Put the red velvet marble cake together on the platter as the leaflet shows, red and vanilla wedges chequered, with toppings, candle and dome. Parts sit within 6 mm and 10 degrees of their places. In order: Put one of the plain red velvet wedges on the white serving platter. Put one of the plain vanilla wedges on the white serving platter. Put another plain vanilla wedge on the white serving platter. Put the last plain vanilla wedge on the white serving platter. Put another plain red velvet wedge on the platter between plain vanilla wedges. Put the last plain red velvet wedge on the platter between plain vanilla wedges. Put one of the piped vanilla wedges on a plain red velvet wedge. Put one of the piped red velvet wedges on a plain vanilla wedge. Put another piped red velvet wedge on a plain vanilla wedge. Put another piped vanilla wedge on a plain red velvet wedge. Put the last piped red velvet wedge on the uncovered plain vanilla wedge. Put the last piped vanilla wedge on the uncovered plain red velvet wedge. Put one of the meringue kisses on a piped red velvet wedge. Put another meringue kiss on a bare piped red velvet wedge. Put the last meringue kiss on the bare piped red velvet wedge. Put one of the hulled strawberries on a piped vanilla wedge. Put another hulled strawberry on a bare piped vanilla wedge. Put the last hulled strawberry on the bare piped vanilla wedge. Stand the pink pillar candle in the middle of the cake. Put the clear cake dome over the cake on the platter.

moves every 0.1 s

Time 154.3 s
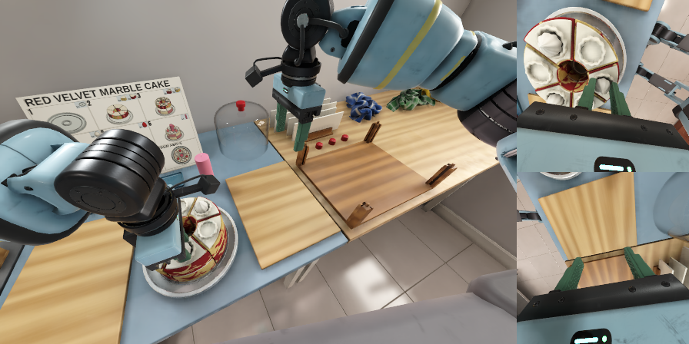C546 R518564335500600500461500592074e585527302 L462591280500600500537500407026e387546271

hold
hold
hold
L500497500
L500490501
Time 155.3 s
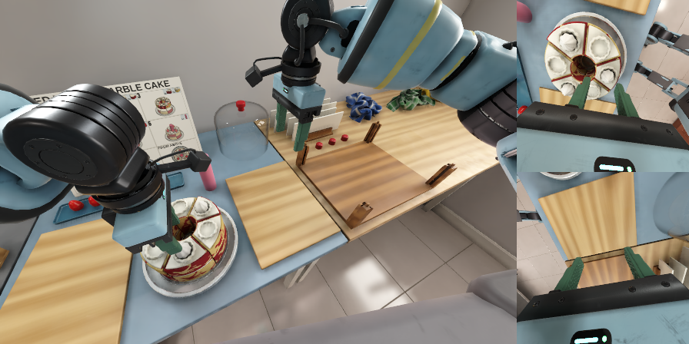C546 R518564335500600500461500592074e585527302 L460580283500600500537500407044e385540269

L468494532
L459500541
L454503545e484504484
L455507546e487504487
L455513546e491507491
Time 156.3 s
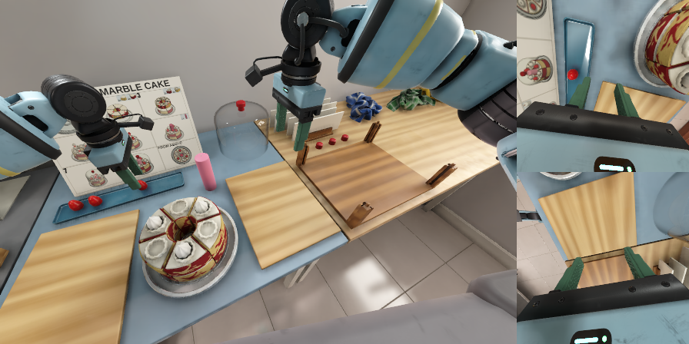C546 R518564335500600500461500592074e585526302 L417591325500600499537499407044e377547262

L466528535
L473524528
L483516518
L492509509
L498504504
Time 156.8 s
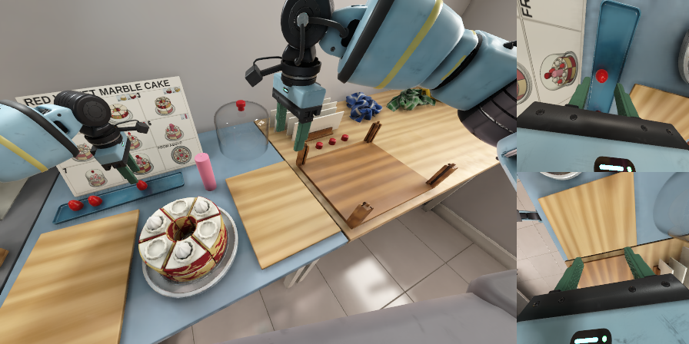C546 R518564335500600500461500592074e585526302 L402603339500600499537499407044e382551266

L500501501501500500500
hold
hold
hold
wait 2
L500509500
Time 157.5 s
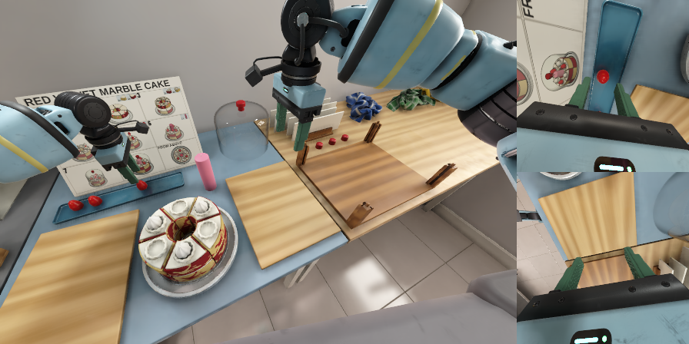C546 R518564335500600500461500592074e585526302 L402604340500600500537500407044e381551266

L500519500
L500524500
L500522500
L500517500
L500511500
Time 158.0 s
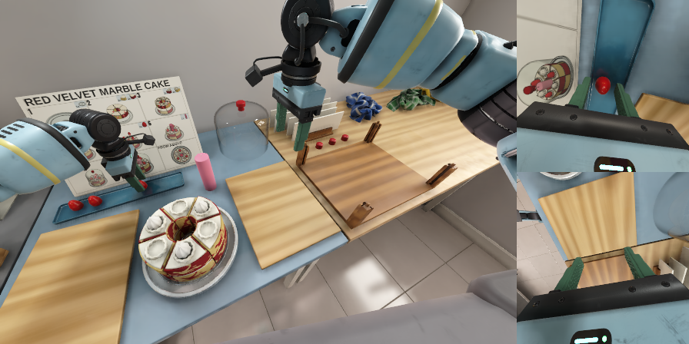C546 R518564335500600500461500592074e585527302 L402614340500600500537500407044e382556266

L500505500
hold
hold
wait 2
L500500500500500500477
hold
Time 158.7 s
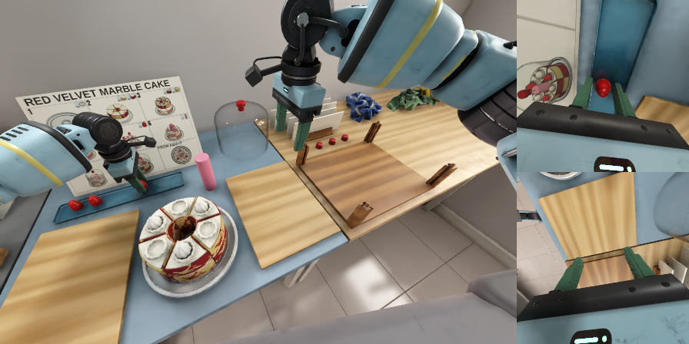C546 R518564335500600500461500592074e585526302 L402615340500600500537500407030e382557266

hold
hold
L501493499
L504481498500500500493e498488500
L512469493
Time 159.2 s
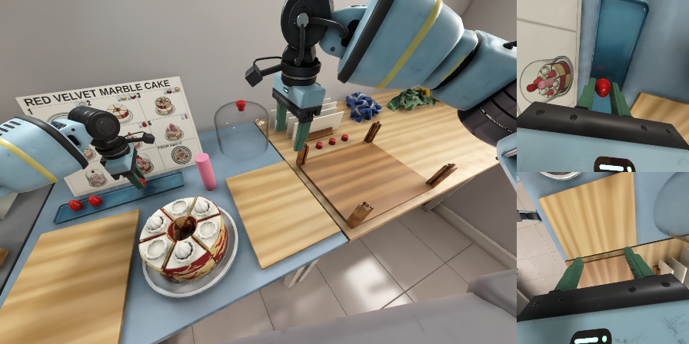C546 R518564335500600500461500592074e585527302 L403610339500600500537500407027e382555265

L524462484
L534461476
L541464471
L545469468
L546472468e503488504
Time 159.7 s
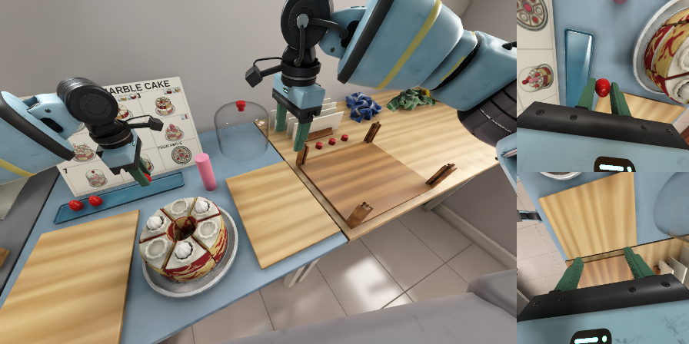C546 R518565335500600500461500592074e585527302 L424591325500600501537501407027e379548263

L547474467e506487506
L549476466e509489509
L546480468e512490511
L540485472
L531488480
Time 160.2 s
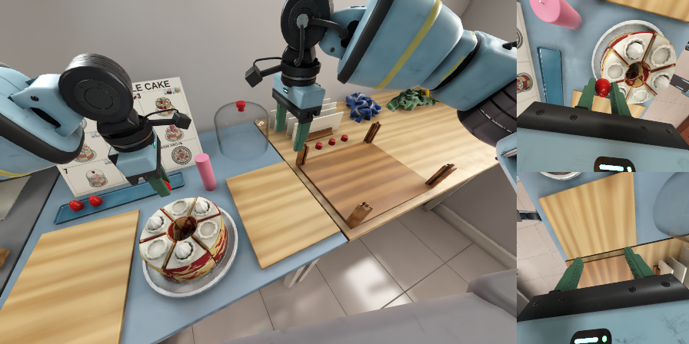C546 R518565335500600500461500592074e585527302 L447580309500600501537501407027e383543268

L520495487e509492507
L510497493e503492502
hold
hold
hold
hold
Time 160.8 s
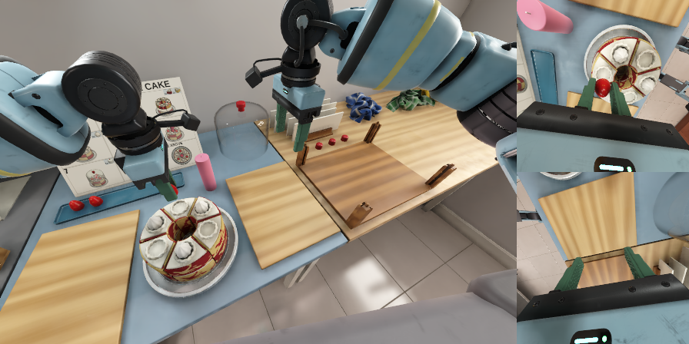C546 R518565335500600500461500592074e585527302 L451579307500600500537500407027e386540270

hold
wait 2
L501511500
L501523500
L500527500
L499524500
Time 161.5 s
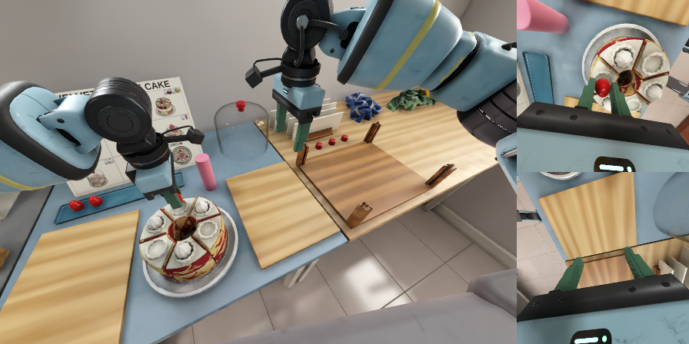C546 R518565335500600500461500592074e585527302 L451588306500600500537500407027e385544269

L500518500
L500510500
L500504500
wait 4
L500500500
hold
hold
hold
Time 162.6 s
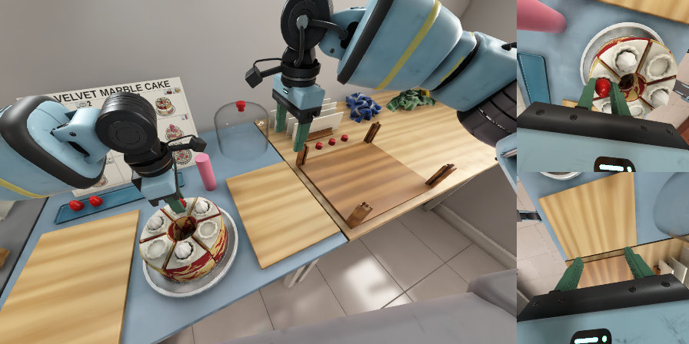C546 R518565335500600500461500592074e585527302 L451592306500600500537500407027e385547269

L500500500500500500517
hold
hold
hold
L500497500
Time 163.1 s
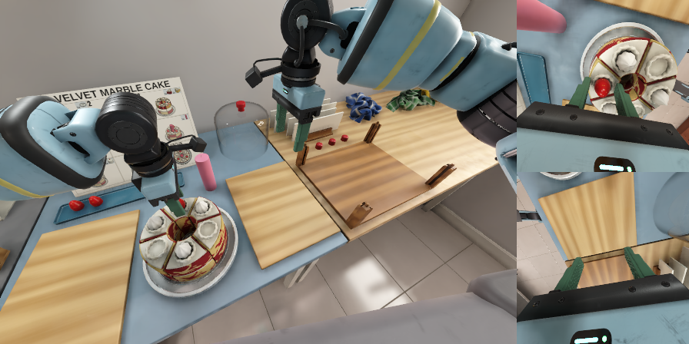C546 R518565335500600500461500592074e585527302 L451592306500600500537500407044e385547269

L500491500
L500483500500500501500
L498477500
L495476501
L489479503
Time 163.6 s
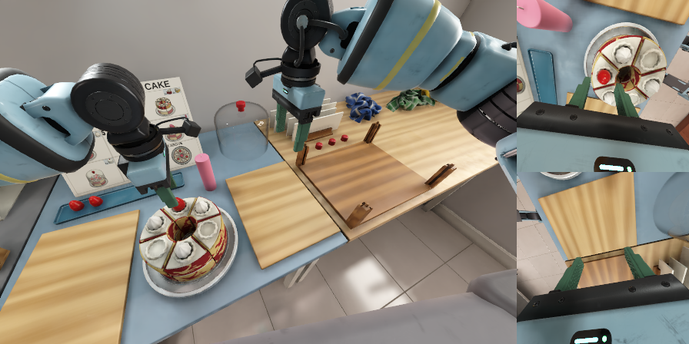C546 R518565335500600500461500592074e585527302 L450582307500600500537500407044e385543269

L479487505
L463498508
L451508512e475505476
L444515513e475505473
L443518513
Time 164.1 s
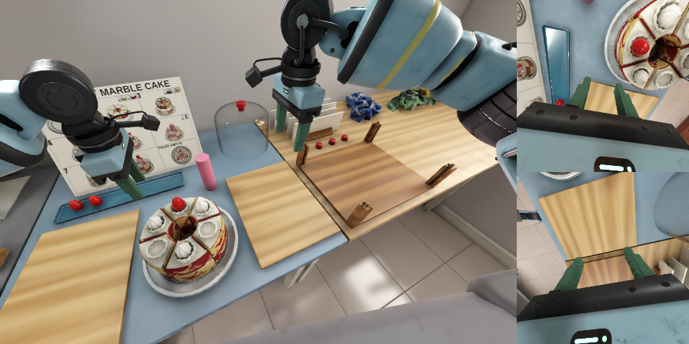C546 R518565335500600500461500592074e585527302 L427584312500600500537500407044e375544260

L443520514
L442522514500500500500
L442521514
L443521513
L442521514e493505488
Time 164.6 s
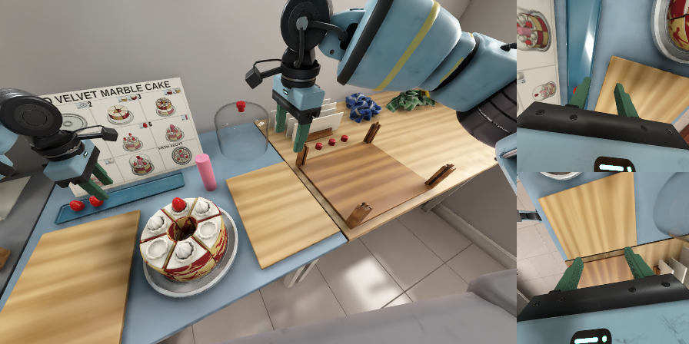C546 R518565335500600500461500592074e585527302 L395596319500600499537499407044e368549249

L445520513e496502494
L452518511
L463515509
L478511506
L490506504
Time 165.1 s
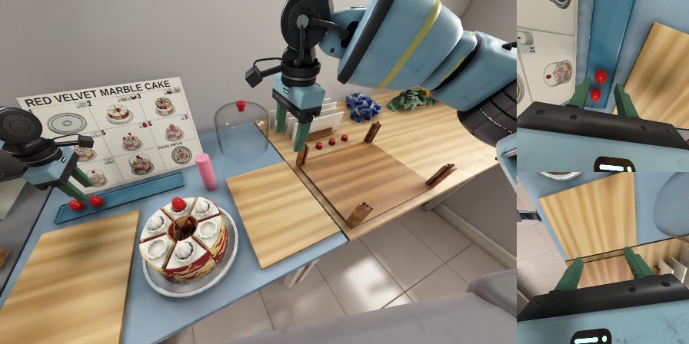C546 R518565335500600500461500592074e585527302 L375604324500600499537499407044e367550247

L496503502
hold
hold
hold
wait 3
L499509500
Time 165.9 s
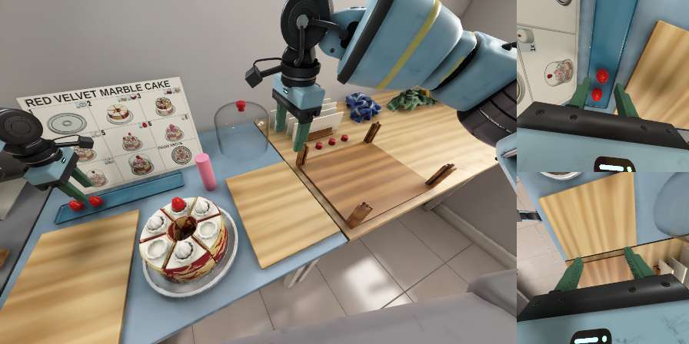C546 R518565335500600500461500592074e585527302 L374604324499600500537500407044e367551248

L499518500
L499523500
L499523500
L500517500
L500511499
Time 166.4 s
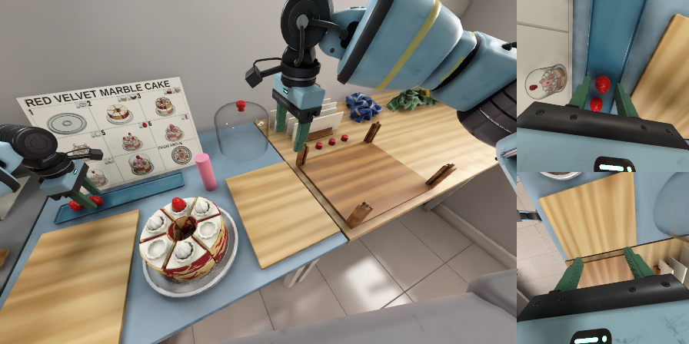C546 R518565335500600500461500592074e585527302 L374614324499600499537500407044e367555248

L500505500
hold
hold
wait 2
L500500500500500500477
hold
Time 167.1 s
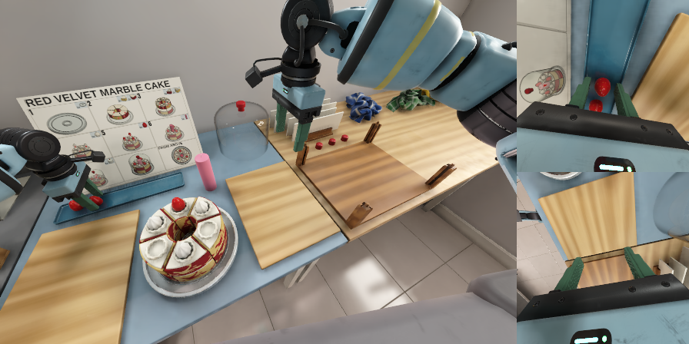C546 R518565335500600500461500592074e585527302 L374616324499600500537500407037e367555248

hold
hold
L501493499
L504481497500500499493
L513471493
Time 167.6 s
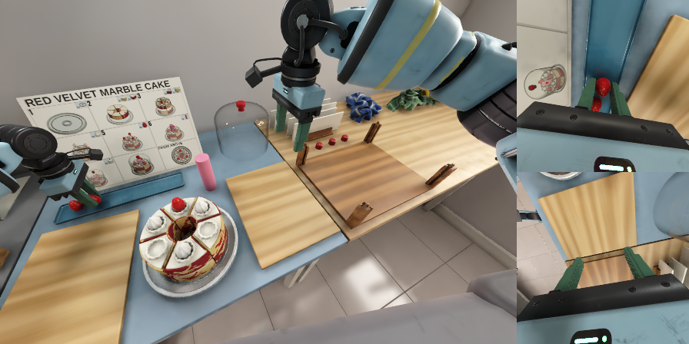C546 R518565335500600500461500592074e585527302 L374612323500600500537500407026e367554247

L526466486e493484489
L536466479500500500500e493486489
L543469474500500500504e494491489
L547474471e496491493
L549476471
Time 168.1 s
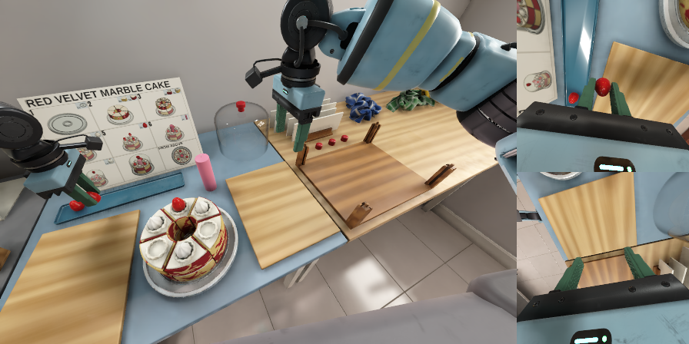C546 R518565335500600500461500592074e585527302 L394595312500600501537501407027e364548242

L550478471
L551479471
L552481470
L551481470499500500500
L552483470
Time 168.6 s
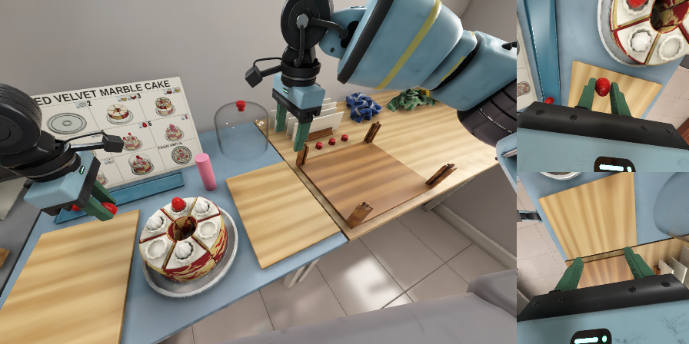C546 R518565335500600500461500592074e585527302 L421584296500600501537501407027e366544246

L553486470e516489525
L549490472e517489525
L543495475e518491524
L532498481e515494519
L520500488e511498513
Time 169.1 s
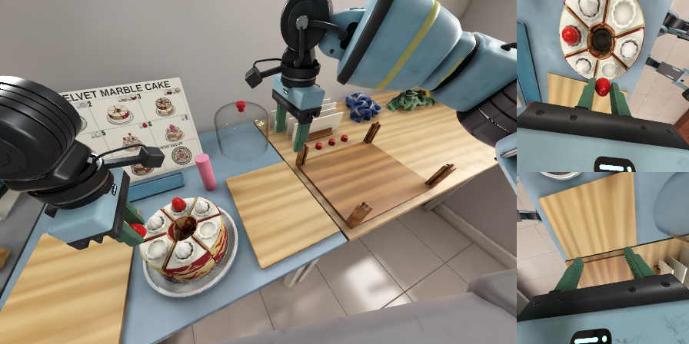C546 R518565335500600500461500592074e585527302 L445579283500600501537501407027e374540258

L510500495
L504500498
hold
hold
hold
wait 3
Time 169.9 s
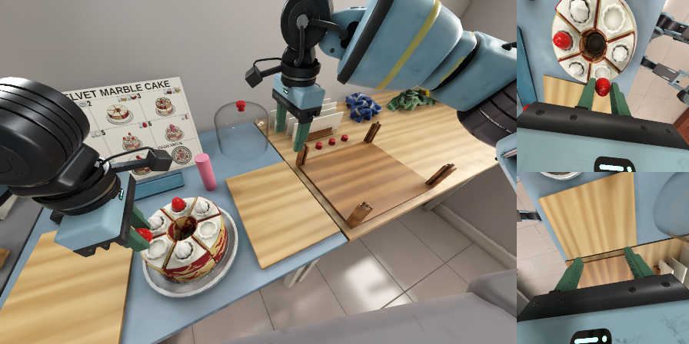C546 R518565335500600500461500592074e585527302 L448579281500600500537500407027e375540260

L500511501
L500523503
L500527502
L500524501
L500518500
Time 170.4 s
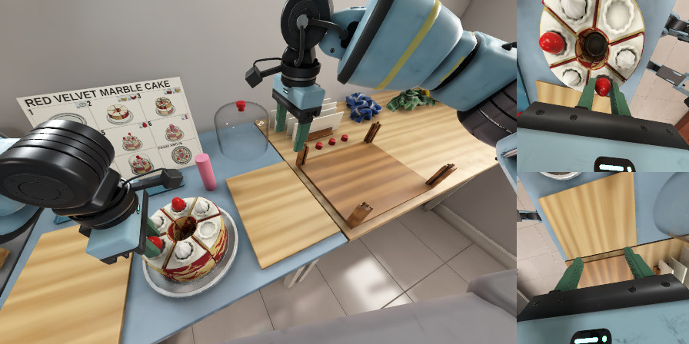C546 R518565335500600500461500592074e585527302 L448590282500600500537500407027e375545259

L500510500
L500504500
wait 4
L500500500
hold
hold
hold
L500500500500500500517
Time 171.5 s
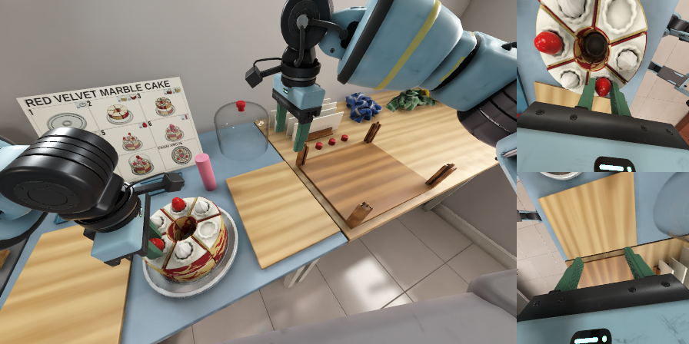C546 R518565335500600500461500592074e585527302 L448592282500600500537500407027e375547259

hold
hold
hold
L500497500
L500491500
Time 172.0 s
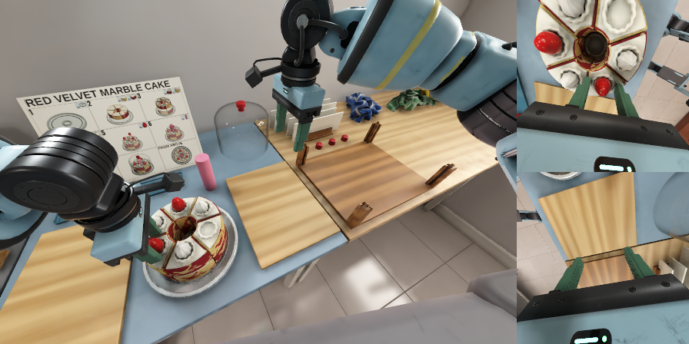C546 R518565335500600500461500592074e585527302 L448591282500600500537500407044e375547259

L500484501
L498477501
L495476502
L489480505
L480487509
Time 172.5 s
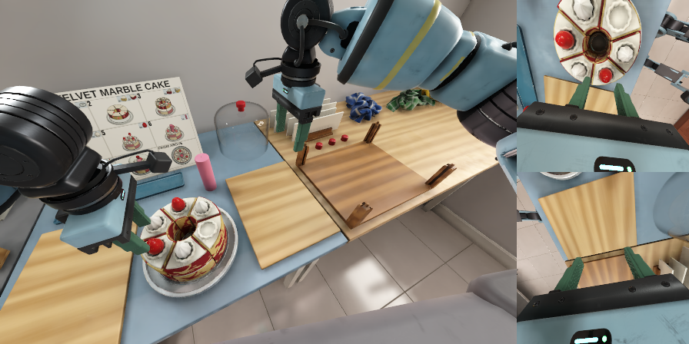C546 R518565335500600500461500592074e585527302 L445581283500600500537500407044e374542258

L465496516
L453506521
L447513524e480508469
L446516525e484506472
L445517525e487505475
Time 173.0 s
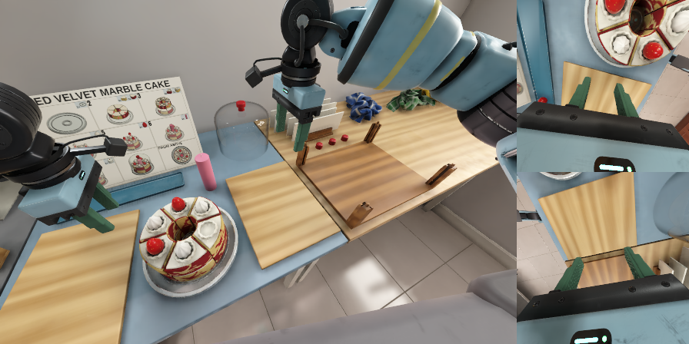C546 R518565335500600500461500592074e585527302 L421584294500600500537500407044e365544244

L445518525
L446519525
L445519526
L445518526
L446518526
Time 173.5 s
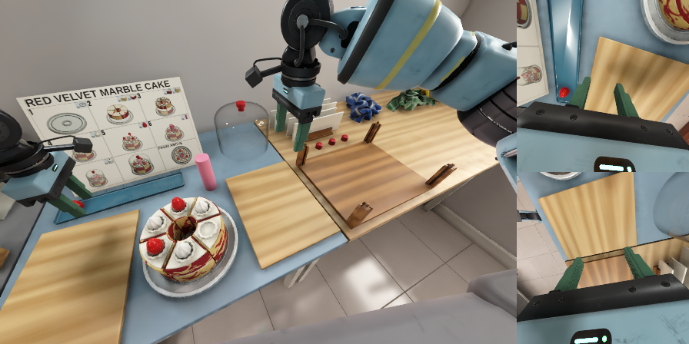C546 R518565335500600500461500592074e585527302 L391593307500600499537499407044e362548237

L446518526
L448518524501500500500e504502509
L455518521
L466515517
L479511512
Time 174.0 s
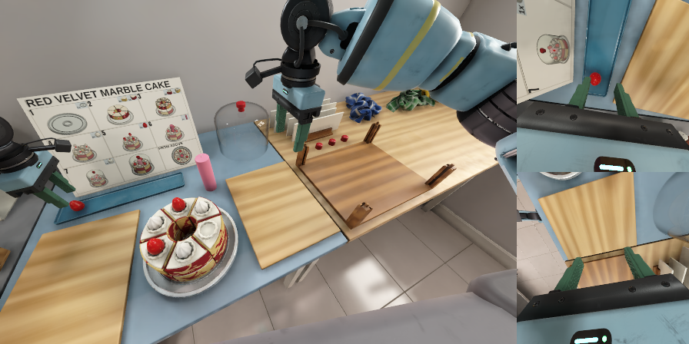C546 R518565335500600500461500592074e585527302 L365603319501600500537499407044e364551242

L489505507
hold
L500501501
hold
hold
hold
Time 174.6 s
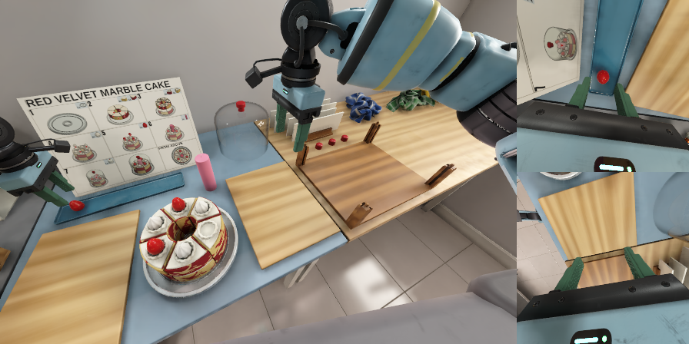C546 R518565335500600500461500592074e585527302 L362604320500600500537500407044e365551244

hold
hold
L499509499
L498518498
L499523498
L500522500
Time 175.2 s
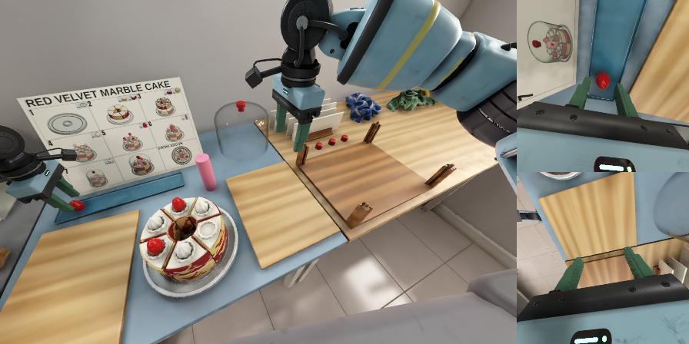C546 R518565335500600500461500592074e585527302 L362612320500600500537500407044e365553243

L500517500
L500511500
hold
hold
hold
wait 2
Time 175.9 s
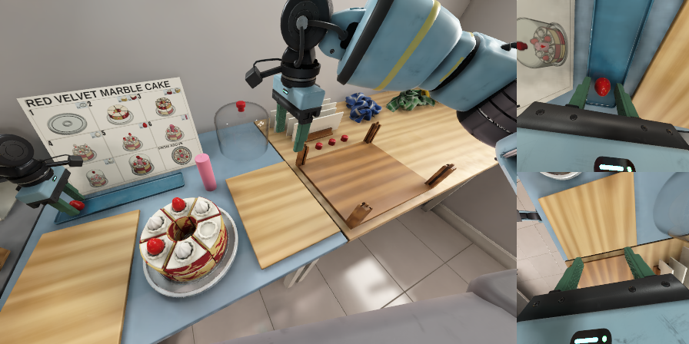C546 R518565335500600500461500592074e585527302 L362616320500600500537500407044e365555243

L500500500500500500477
hold
hold
hold
L502494500
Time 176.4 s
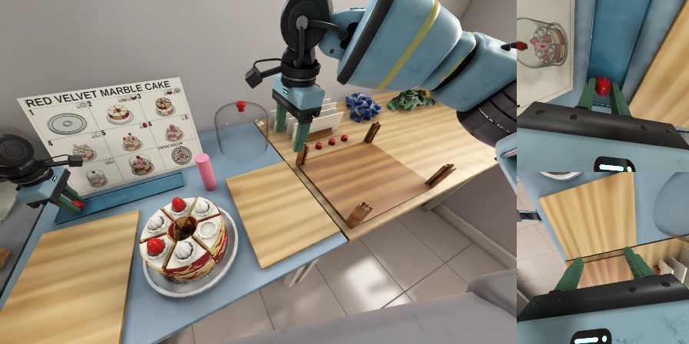C546 R518565335500600500461500592074e585527302 L362616320500600500537500407026e365555243

L505482499500500500493
L514471496500500500504
L529466492
L542469488
L550473486
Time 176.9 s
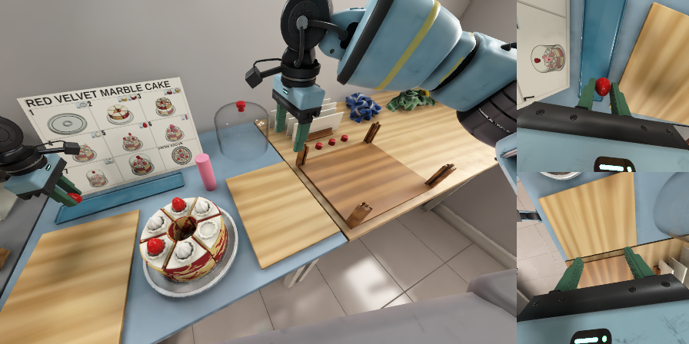C546 R518565335500600500461500592074e585527302 L374602317500600501537501407026e363551240

L554477486e500493501
L556478486e502493505
L557480485e505493511
L558480485499500500500
L557481484
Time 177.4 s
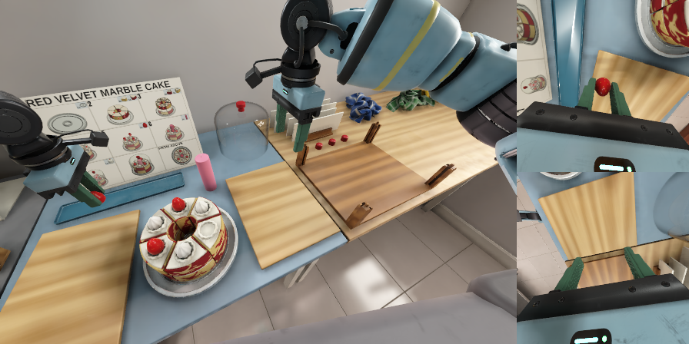C546 R518565335500600500461500592074e585527302 L404590309499600501537501407026e365548244

L558480485
L557482485
L558483485e520490529
L558486485e523486530
L559490485e526480530
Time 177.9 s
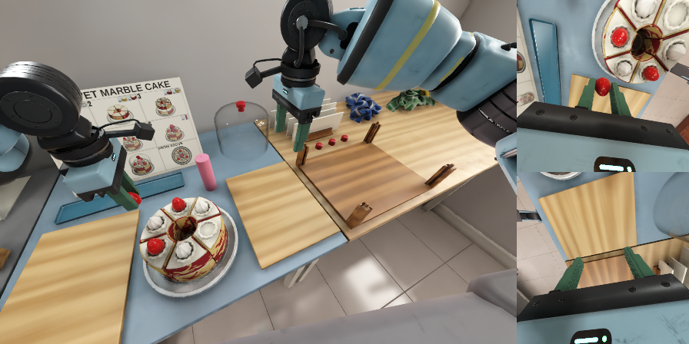C546 R518565335500600500461500592074e585527302 L435581301499600500537501407026e374544258

L560495485e530483531
L560498485
L555500485
L547501487
L535501491
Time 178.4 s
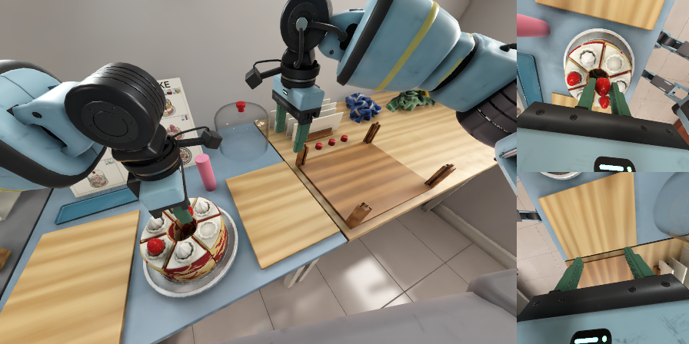C546 R518565335500600500461500592074e585527302 L465580293500600500537500407026e392539274

L522501494
L511500497
hold
hold
hold
